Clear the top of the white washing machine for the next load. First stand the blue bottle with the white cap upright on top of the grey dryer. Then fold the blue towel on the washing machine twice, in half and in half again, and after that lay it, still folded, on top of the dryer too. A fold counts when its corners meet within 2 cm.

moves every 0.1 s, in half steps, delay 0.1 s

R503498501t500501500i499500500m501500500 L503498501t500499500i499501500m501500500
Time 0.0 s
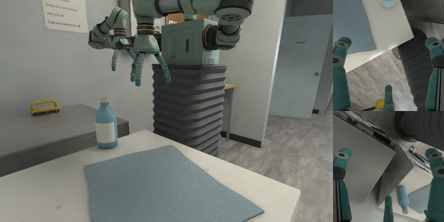C515 R441512492500600500573500432142t500418647i571541647m429541647e396473542 L481520417500600500427500568142t500582647i571459647m429459647e544464385

R503498491500498500500t500509500i492496500m508496500 L511500491500496500500t500491500i492505500m508505500
R504500473500494500500t500512500i490494500m510494500 L524502475500488500500t500488500i490506500m510506500
R506504446500488500500t500511500i491494500m509494500 L545508452500476500500t500489500i490505500m510506500
R507506419500482500500t500508499i492495499m508495499 L563512428500466500500t500492500i491505500m509505500
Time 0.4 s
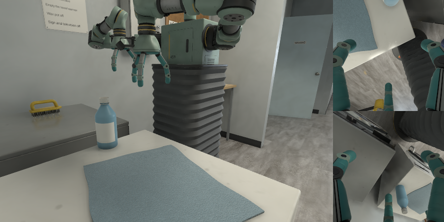C515 R441513490500600500574500433128t500428647i562536647m438536647e396473540 L483521415500600500424500566128t500572647i563464647m437464647e546465385

R509508399500476500500t500506500i497498500m503498500 L578516411500456500500t500494500i490505500m510506500
R509510389498474501500i497498500m503498500 L586520401500452500500t500495500i490506500m510506500
R509510385498474501500t500499501i494497501m506497501 L590524399500450500500t500495500i490506500m510505500
R509510385498474501500t500510502i478488500m522488500 L590526399498450501500t500493500i490506500m510506500
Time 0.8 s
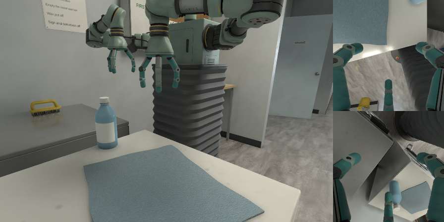C515 R442514474500600500582500443115t500435647i557533647m443533647e398472528 L495524401500600500411500546106t500564647i551470647m449470647e561467382

R508510387498474501500t500501500i498499500m502499500 L589528402498450501500t500492500i490506500m510506500
R506510389498472501500t500515499i485491499m515491499 L587530403498450501500t500492500i490506500m510506500
R506510391498472501500t500496498i511506499m489506499 L587536403500450500500t500492500i490506500m510506500
R506510391498474501500t500496499 L585540402500452500500t500491500i490506500m510506500
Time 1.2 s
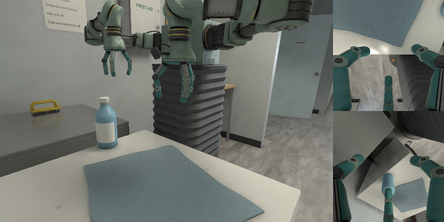C515 R444516455500600501590500456090t500443647i544526647m456526647e402471513 L510529384499600500402499519083t500555647i540477647m460477647e579471383

R506510391498476501500 L585544402499454498500t500491500i489506500m511506500
R505510394498476501500 L584546405499454498500t500489500i489506500m511506500
R505510394498476501500 L582548406497454499500t500488500i489506500m511506500
R505510397498476501500 L582552409498454501500t500488500i489507500m511506500
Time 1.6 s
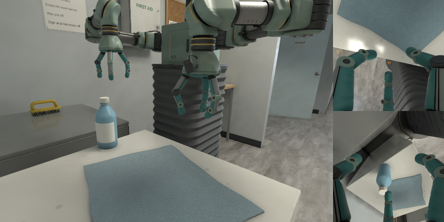C515 R445518437500600501595500470111t500436647i555532647m445532647e409469499 L523536368499600500400499493056t500543647i528484647m472484647e591475385

R505510397497476499500 L580554410498456501500t500487500i489506500m511506500
R506508399497476499500 L580558410500456500500t500487500i495503500m505503500
R505508401497476499500 L577558412499458498500t500487499i495503499m505503499
R504508407498478501500 L574558416499458498500t500495499
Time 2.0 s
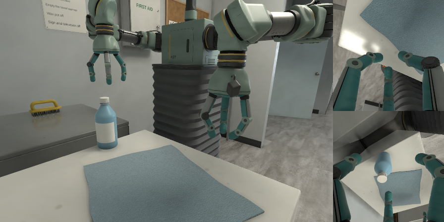C515 R446520420500600501599500483111t500436647i555532647m445532647e418468487 L536546353499600501405499468030t500528647i518490647m482489647e598479387

R503508420498480501500 L565550427497464499500t500492497i487508494m513508494
R503506438498486501500 L551538443497470499500t500496500i499501500m501501500
R503502460498490501500 L534524464497480499500
Lt500498502
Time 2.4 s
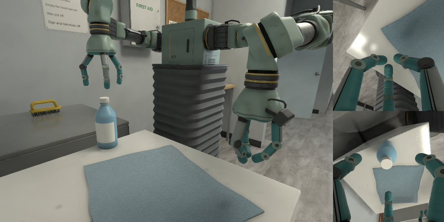C515 R446522406500600501600500493111t500436647i555532647m445532647e429467476 L547554341499600500413500450014t500519646i511494645m489494645e599482388

Lt500494497i493504496m507504496
Lt500499500i501499500m499499500
Lm498499501
hold
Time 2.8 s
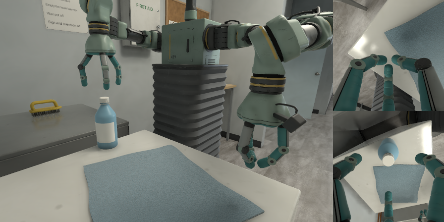C515 R446522405500600500600500495111t500436647i555532647m445532647e432467474 L548555340500600500415500448012t500516645i511494645m489493645e599483388

hold
hold
R502496506 L500494504
L500492507
hold
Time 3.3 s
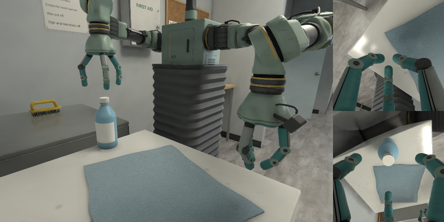C515 R447522405500600500600500495111t500436647i555532647m445532647e432467474 L548555340500600500415500448019t500518646i515491646m485491647e599483388

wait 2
R500496504
hold
R500500504t500505500i496498500m504498500
R499518506t500513500i490494500m510494500
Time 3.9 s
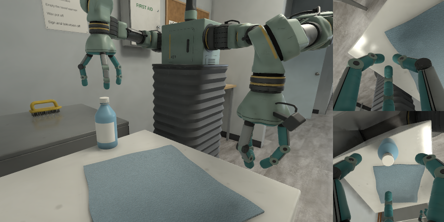C515 R447522405500600500600500495111t500436647i555532647m445532647e432467474 L548555340500600500415500448019t500518646i515491646m485491647e600483388

R497540507i490494500m510494500
R495564508i490494500m510494500
R495576508t500503500i490494500m510494500
R497584507t500503500i490494500m510494500
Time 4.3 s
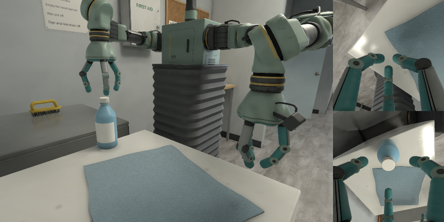C515 R446527405500600500600500495088t500449647i545526647m455526647e431470475 L548555340500600500415500448019t500518646i515491646m485491647e600483388

R499586506t500504500i490494500m510494500
R499588506t500509500i490494500m510494500
R499586506t500512500i490494500m510494500
R500578504t500512500i495498500m505498500
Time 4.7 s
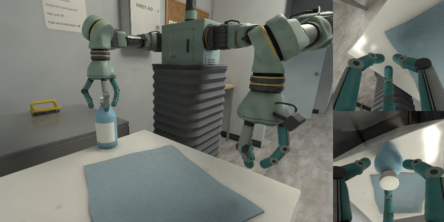C515 R446543406500600501600500495064t500455647i533519647m467519647e431479475 L548555340500600500415500448019t500518646i515491646m485491647e600483388

R500564504t500512500i495498500m505498500
R499544506t500504499i491496498m508495498
hold
R500538504
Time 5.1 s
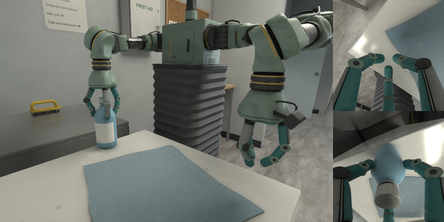C515 R446549406499600499600501495061t500460647i534519647m468519647e431485475 L549554341500600499415499448019t500518646i515491646m485491647e599483388

hold
hold
R497534507
R497526507t500503500i494498500m505498500
R498510504t500501500i500500501m500500501
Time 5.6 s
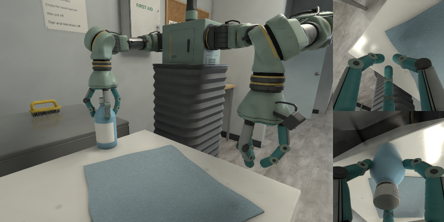C515 R446549405499600499600500495062t500458646i534518646m469518646e432485474 L548555340500600499415499448019t500518646i515491646m485491647e599483388

R498504504t500499500i501501500m499501500
R498502504t500497500i502501500m498501500
Rt500496500i501501500m498500500
R502496506t500492500i506504500m491505500
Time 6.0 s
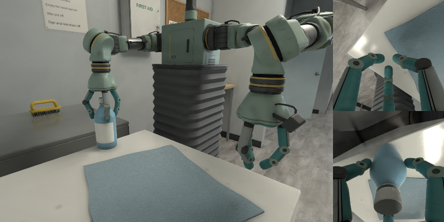C515 R446551405500600501600500495069t500456646i538520646m466520646e432485474 L548555340500600500415500448019t500518646i515491646m485491647e599483388

R502502506i508506500m488507500
R502512506t500496500i506505500m491505500
R500516504m496502500
R499518503i500501500
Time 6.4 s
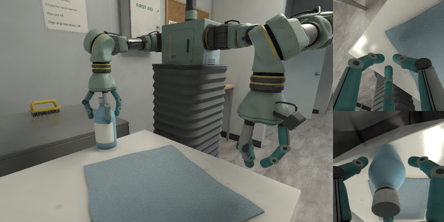C515 R446551405500600500600500495086t500449646i544525646m456525646e432486475 L548555340500600499415499448019t500518646i515491646m485491647e600483388

R499512503
hold
hold
hold
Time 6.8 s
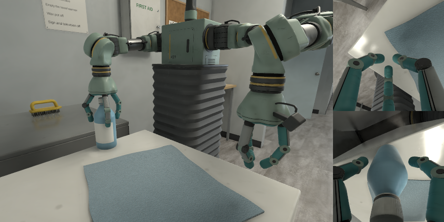C515 R446554405500600500600500495086t500449646i544525646m456525646e432487475 L548555340500600500415500448019t500518646i515491646m485491647e600483388

R502498503t500504500i496498500m504498500
R504498502t500512500i489494500m511494500
Rt500512500
Rt500512500i490494500m510494500
Rt500497500i493496500m510494500
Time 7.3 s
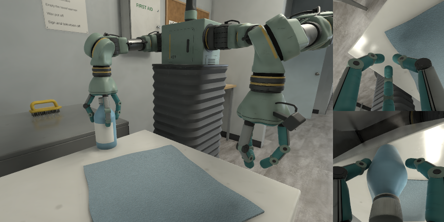C515 R446554405500600500600500495073t500455647i539522646m461522647e432488475 L548555340500600500415500448019t500518646i515491646m485491647e600483388

Rt500511497i486491496m514492496
Rt500524492i472483488m528484488
Rt500535486i461479479m538480479
Rt500534487m537480480
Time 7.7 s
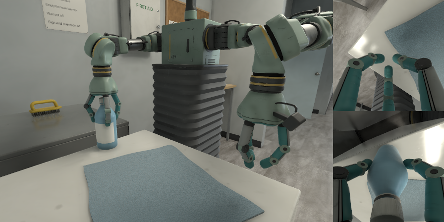C515 R446554405500600500600500495064t500458646i535519646m466518647e432488474 L548555340500600500415500448019t500518646i515491646m485491647e600483388

Rt500533488i462479480
Ri462478480
R500494504
hold
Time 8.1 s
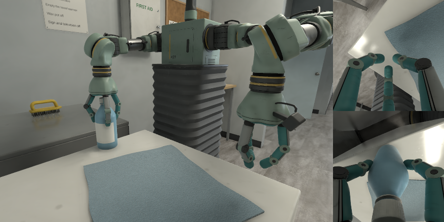C515 R446554405500600500600500495063t500460646i534520646m467519646e432488475 L548555340500600500415500448019t500518646i515491646m485491647e600483388

hold
Lt500517500i492505500m508505500
Lt500524504
Lt500525503i493504500
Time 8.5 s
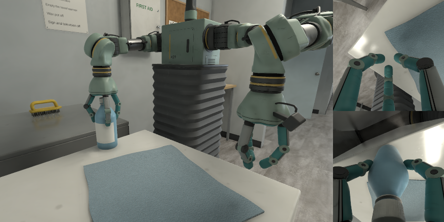C515 R446554405500600500600500495063t500460646i534520646m467519646e432488475 L548555340500600500415500448021t500526647i512493647m487493647e600483388

Lt500526501
Lt500522498
Lt500518497
hold
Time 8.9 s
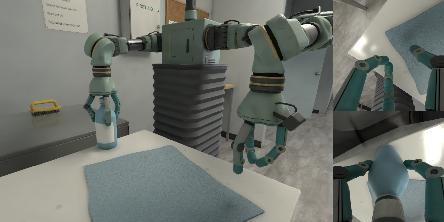C515 R446554405500600500600500495063t500460646i534520646m467519646e432488475 L548555340500600500415500448034t500557648i508496646m492496647e600483388

hold
hold
R495472508
R487450513e490478507
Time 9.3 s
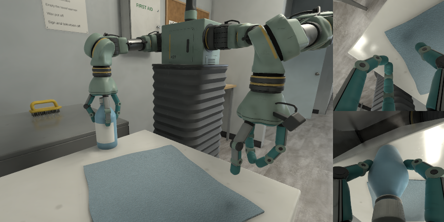C515 R446554405500600500600500495063t500460646i534520646m467519646e432488475 L548555340500600500415500448038t500563647i508496646m492496647e600483388

R465426527e471464518
R441416541
R415430557
R397452569
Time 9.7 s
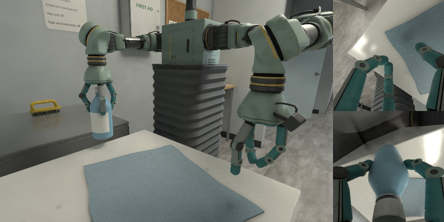C515 R440544409500600500600500495062t500460646i534519646m467520646e427483478 L548555340500600500415500448038t500564647i508496646m492496647e600483388

R387476576t500531489i462477480m536477480
R381488577
R381494577
R382494579
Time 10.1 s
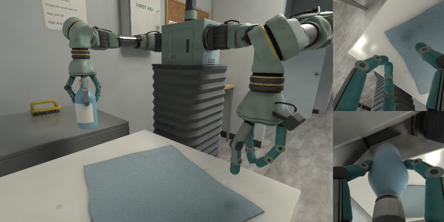C515 R421540420500600500600500495062t500460646i534519646m467519646e416479489 L548555340500600500415500448038t500564647i508496646m492496647e600483388

R382494579
R380494580
R380494580
R380494580
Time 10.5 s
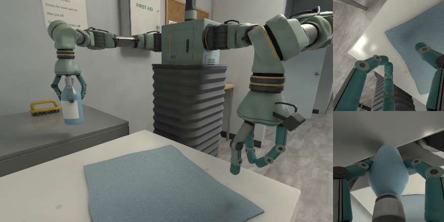C515 R402540432500600500600500495062t500460646i534519646m467519646e408478501 L548555340500600500415500448038t500564647i508496646m492496647e600483388

R380494580
R382496579
R390502573
R402512566
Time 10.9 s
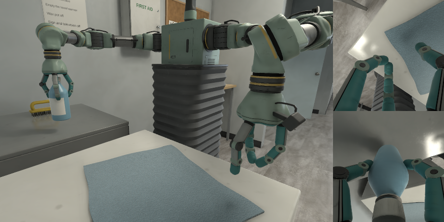C515 R384540442500600500600500495062t500460646i534519646m467519646e403477511 L548555340500600500415500448038t500564647i508496646m492496647e600483388

R422530553
R444546539
R469550525
R484542515
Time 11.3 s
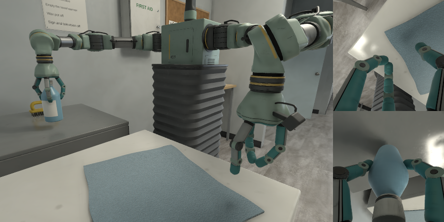C515 R370544451500600500600500495062t500460646i534519646m467519646e401479515 L548555340500600499415500448038t500564647i508496646m492496647e600483388

R494532509
R499522506
R502512503
R502504503
